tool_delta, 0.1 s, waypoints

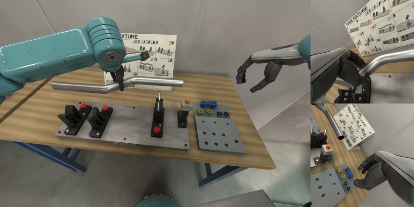R 298 240 298, 0 100 0, -34 0 94, 30, tips 15 24 124, 24 70 125, 6 69 126. L -140 294 364, 0 100 1, 49 0 -87, 28, tips 15 -24 124, 24 -67 126, 7 -67 125. Base. Camera 1338, 0 75 67, 100 0 0

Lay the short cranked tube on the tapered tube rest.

R500499500500500500501t500499500m500500500 L481521480500500499486t502477493i499513497m499511496 B500501500
